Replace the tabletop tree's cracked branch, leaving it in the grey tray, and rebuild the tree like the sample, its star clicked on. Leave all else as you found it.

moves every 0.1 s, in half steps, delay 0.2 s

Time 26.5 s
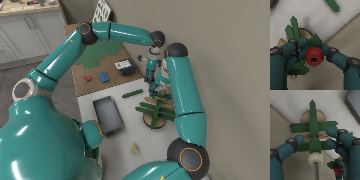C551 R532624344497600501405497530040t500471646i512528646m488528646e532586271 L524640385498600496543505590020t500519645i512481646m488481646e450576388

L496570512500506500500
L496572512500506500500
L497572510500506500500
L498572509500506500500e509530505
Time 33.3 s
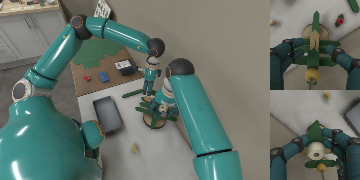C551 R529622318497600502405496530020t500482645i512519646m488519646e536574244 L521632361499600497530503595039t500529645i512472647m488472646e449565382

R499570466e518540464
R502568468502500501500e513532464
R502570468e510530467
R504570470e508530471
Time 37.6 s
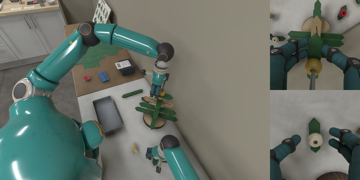C551 R532688293495600502405494530052t500465645i512534647m488534646e544606221 L528634358499600497530503595020t500519645i512482646m488481646e456569377

L500428497
L501430498
L501446498
L501462498
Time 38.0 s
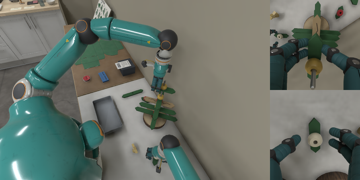C551 R532688293495600502405494530052t500465645i512534647m488534646e544606221 L528620358499600497530503595020t500519645i512482646m488481646e456565374

L501482498
L500494500
hold
hold
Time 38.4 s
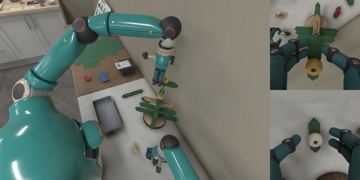C551 R532688293495600502405494530052t500465645i512534647m488534646e544606221 L529611357499600497530503595020t500519645i512482646m488482646e456563371

R499482514t500504500i500496500m500496500 L501490498
R498462529t500505500i500495500m500495500 L501480498
R494442546i500495500 L500476500
R493426558498500499500i500498500m500498500 L500478500
R489418565t500509498i500493498m500493499e499458560 L500478500
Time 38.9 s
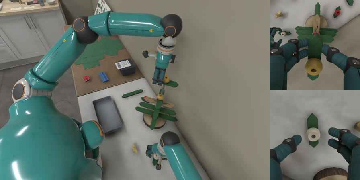C551 R532684296495600502405494530047t500467645i512531647m488531646e544605223 L529609357499600497530503595020t500519645i512482646m488482646e456562370

R485416567t500503499i500497499m500497499e493456563 L498480503
R486416570t500509498i500492499m500492499 L491482518500498500500
R490416571500500497500t500497501i500502501m500502501 L484484533500496500500
R494418572 L472504552500494500500
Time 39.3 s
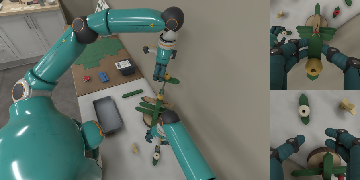C551 R530667310495600502405495530035t500474644i512526646m488526646e544597236 L528604358499600497530503595020t500519645i512482646m488481646e456561369

R500420571 L462524564498494499500
R504428572 L459544562498494499500
R507442569500502497500e474472566 L460560547499494502500e454506553
R509470556e477482555 L466566534500494500500
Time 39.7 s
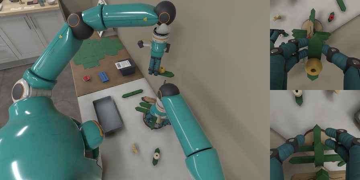C551 R528648326496600501405496530038t500472645i512527646m488527647e541589251 L523605368500600497527503596020t500519645i512482646m488481646e450560376

R511494541 L469568526498494499500
R507502523 L471566521498494499500m500515494
L471568518500494500500
L472568513500494500500
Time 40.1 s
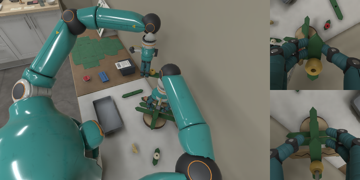C551 R530640338497600501405497531039t500471645i512527647m488528647e536586263 L515619377500600496522504597020t500519645i512482646m488481646e440563387

R501500498 L473566509498494499500
L474568507498494499500
L475568506500494500500
L473570505500496500500
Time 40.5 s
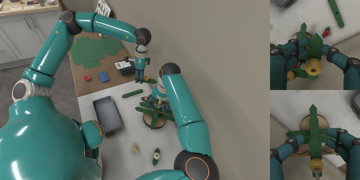C551 R531641339498600501405497531039t500471645i512527647m488528647e536586264 L508634380501600495518504598020t500519645i512482646m488482646e435567394

L473568502498496499500
L474568500498494499500
L476568499500494500500e495514509
L475568496500494500500
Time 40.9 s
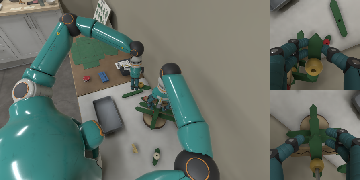C551 R531641339498600501405497531039t500471645i512527647m488528647e536586264 L503650381501600495514505599020t500519645i512482646m488482646e431572398

L475566493498494499500
L474568495498494499500
L475566493500494500500
L475566490500496500500
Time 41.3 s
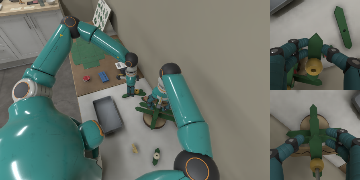C551 R531641339498600501405497531039t500471645i512527647m488528647e536586264 L497665380502600494509505599020t500519645i512482646m488482646e430576401

L474566487500496500500
L479566491500496500500
L485566493498496499500
L491558495e517522501
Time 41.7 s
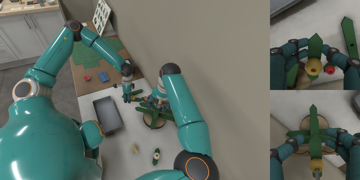C551 R531641339498600501405497531039t500471645i512527647m488528647e536586264 L491680378502600495505505600020t500519645i512482646m488482646e431581403

L497542498
L500522500
hold
hold
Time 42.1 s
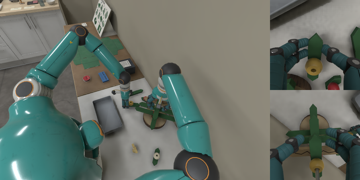C551 R531641339498600501405497531039t500471645i512527647m488528647e536586264 L489693377503600494504506600020t500519645i512482646m488482646e435586403

hold
R503506515 L498510499502498501500
R508512529t500504500i500496500m500495500 L498520499t500485494i500513496m500512496
R508514529i500495500 L499516502500500503500t500495499i500504499m500504499
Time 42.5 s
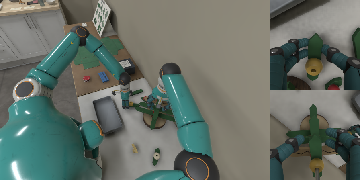C551 R531641340498600501405497531039t500471645i512527647m488528647e536586264 L489694377503600494503506600020t500519645i512482646m488482646e435587403

R507510521t500504500m500495500 Lt500501500i500499500m500499500
R504504511t500504500i500495500m500495500 L500500500t500502500i500498500m500498500
Rt500504500i500495500m500495500 Lt500503500i500497500m500497500
Rt500504500i500495500m500495500 Lt500504500i500496500m500496500
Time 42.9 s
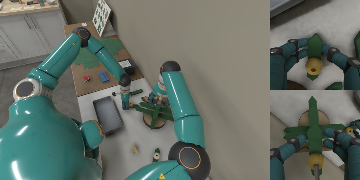C551 R532643345497600501405497531031t500475645i512523647m488523647e534588269 L489696377501600494503505600023t500521645i512480647m488480647e437588403

Rt500504500i500495500m500495500 L500498500t500512500i500490500m500490500
Rt500499500i500495500m500499500 L500484500t500513500
Rt500504499i500497499m500496499 L500466500
Rt500513495i500492496m500490496 L500460500t500502500
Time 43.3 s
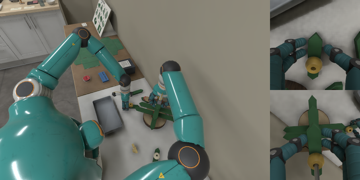C551 R532643345497600501405497531023t500478646i512519647m488519647e534589270 L489696377501600495503505600037t500528645i512474647m488474647e437588403

Rt500521492i500487495m500485494 L500464500
Rt500521491i500485494m500484493 L500478500
Rm500484494 L500492500500500500500
hold
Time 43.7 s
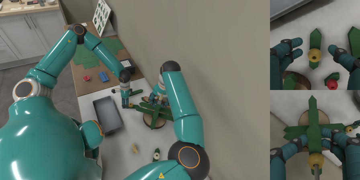C551 R532643345498600501405497531021t500480645i512517646m488518646e534589270 L489688377502600495503505600046t500533645i512469647m488469647e434584403

hold
Rt500520492
R500496500
R500478500
R500454500
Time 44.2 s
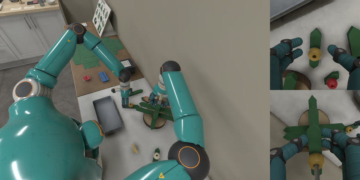C551 R532643345498600501405497531020t500480645i512517646m488517646e534589270 L489687377501600495503505600046t500532645i512469647m488469647e433583403

R498430499
R498414499e481456505
R500408500e475452509
R500410500e474458513
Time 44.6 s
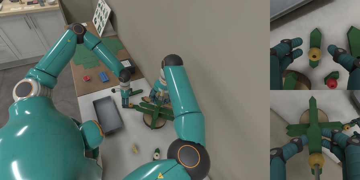C551 R532634345498600501405497531020t500480645i512518646m488518647e532585270 L489687377501600495503505600046t500532645i512469647m488469647e433583403

R500428500e479468511
R500448500
R500474500
R500492500
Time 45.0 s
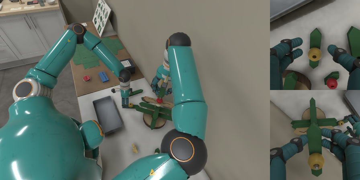C551 R532615345497600501405497531020t500480645i512518646m488518646e527575272 L489688377501600495503505600046t500532645i512469647m488469647e433584403

hold
hold
R500490500 L509484495500504500500t500498500i500502500m500502500
R500480500 L518464486500506500500t500491499i500507499m500507499
R500474500 L530440475502510501500t500498500i500502500m500502500
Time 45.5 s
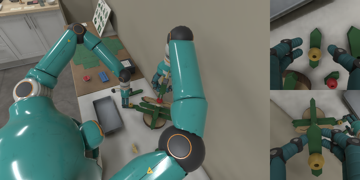C551 R532612345497600501405497531020t500480645i512518646m488518646e526574273 L489688377501600495503505600046t500532645i512469647m488469647e433584403

R500476500 L538424468502516501500t500490498i500508498m500508498
R500478500 L544414466502518501500t500502500i500499500m500499500
R501480498 L546412467502516501500
R508482483 L550412468502516501500e526466467
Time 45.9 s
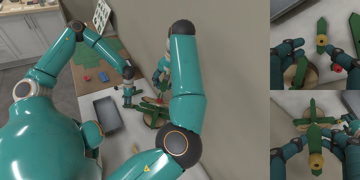C551 R532607345498600501405497531020t500480645i512518646m488518647e524572274 L495675372501600495511505599036t500527645i512474646m488473646e435578400

R517486462 L552416470502518501500t500502501e531470464
R522494433 L553430475502516501500e532480466
R521502409e538488403 L553446481500512500500
R516512398e535486388 L548472484500508500500
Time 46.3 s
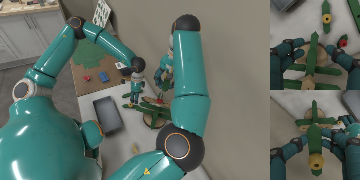C551 R534603341498600501405497531020t500480645i512518646m488518647e525570271 L506656365499600497524503597039t500529645i512473646m488472646e441571393

R510520396e529496388 L536496487
R505528400e527510394 L519508495
R501524409e517512404
R499524430e510512429
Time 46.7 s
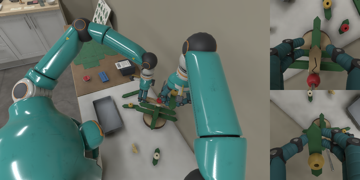C551 R538605320498600501405498531020t500480645i512518646m488518647e533569248 L516649361498600497530504595039t500529646i512473646m488472646e448571387

R499514453499498502500
R500510477
hold
hold
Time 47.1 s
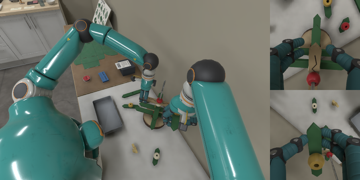C551 R538610304498600501405497530020t500480645i512518646m488518647e535571231 L517649361499600497530503595039t500529646i512473646m488472646e449571387

hold
L514504496
L529510492t500496500i500504500m500503500
L530512491t500495500m500504500
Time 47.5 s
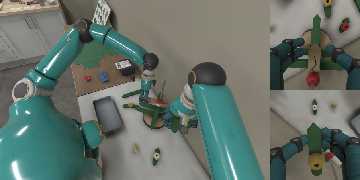C551 R538610303497600501405497530020t500480645i512518646m488518647e535571230 L517649361499600497530503595039t500529646i512473646m488472646e449571387

L522510492t500495500i500504500
L511504496t500495500i500504500m500504500
Lt500495500i500504500m500504500
Lt500495500i500504500m500504500
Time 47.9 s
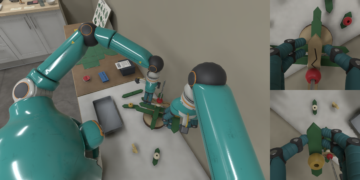C551 R538611303497600501405497530020t500480645i512518646m488518647e535571230 L522651360499600497530503595032t500525646i512476646m488475646e454574384

Lt500495500i500504500m500504500
Lt500499500i500499500m500504500
Lt500499499i500501500m500499500
Lt500491497i500507498m500505499
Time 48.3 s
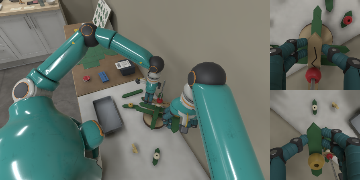C551 R538610303497600501405497530020t500480645i512518646m488518647e535571230 L523651359499600497530503595024t500520646i512479647m488479646e454574383

Lt500482493i500513496m500511496
Lt500478490i500517494m500516494
Lm500516494
Lt500480491i500517494m500516494
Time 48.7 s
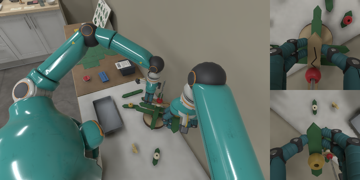C551 R538610303497600501405497530020t500480645i512518646m488518647e535571230 L523651359499600497530503595021t500518645i512480647m488480646e454574384

L500500500
hold
L500496500
L500480500
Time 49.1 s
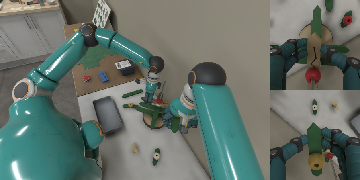C551 R538610303497600501405497530020t500480645i512518646m488518647e535571230 L523651360499600497530503595020t500517645i512480646m488480646e454574384

L500456500
L500434500
L500418500
L500410500
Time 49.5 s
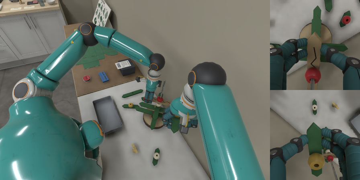C551 R538610303497600501405497530020t500480645i512518646m488518647e535571230 L523646360499600497530503595020t500517645i512480646m488480646e453572383

L500412500
Rm500483493 L500412500
L500416500
L498432499
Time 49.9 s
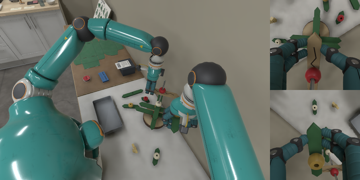C551 R538610303497600501405497530020t500480645i512518646m488518647e535571230 L523627360499600497530503595020t500517645i512480646m488480646e451566380

L498454499
L500474500
hold
hold
